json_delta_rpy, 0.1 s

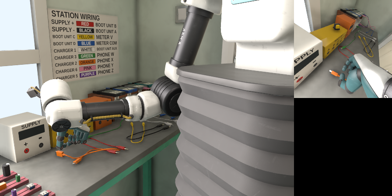R 344 -432 31, 23 -16 -96, -77 -63 -8, 1, tips 17 35 107, 18 59 108, 7 43 74, -10 41 65, -21 39 60. Base. Camera 430 327 361, -43 -88 -23, -90 44 0

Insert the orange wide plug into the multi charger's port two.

{"arm": {"position": {"x": 4.6, "y": -3.6, "z": -4.4}, "rotation": {"roll": -1.8, "pitch": 2.5, "yaw": 0.0}, "grip": 0.12}}
